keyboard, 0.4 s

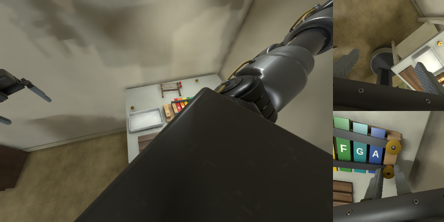R 482 605 507, 0 100 0, 80 0 59, 23. L -473 314 209, 0 100 0, 66 0 75, 110. Base. Head -49 57. Camera 687, 0 84 54, 100 0 0

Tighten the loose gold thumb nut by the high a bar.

R> e47 x6
